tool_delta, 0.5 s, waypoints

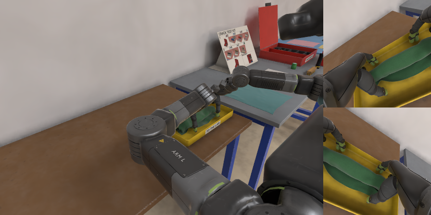R 220 523 883, -12 99 -11, -69 0 73, 84, tips 15 -4 124, 24 96 125, 7 95 126, -10 41 63, -22 39 59. L 103 526 771, 11 99 11, 69 0 -72, 85, tips 15 4 124, 24 -96 125, 6 -96 125, -10 -40 65, -22 -39 58. Base. Camera 1353, 0 50 87, 100 0 0

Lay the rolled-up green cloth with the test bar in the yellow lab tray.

R499497499500500500501t500501500i500501500m500502500r500499502l501500500 L500503499500500500499t500499500i500499500m500500500r500500501l500500502 B500500500
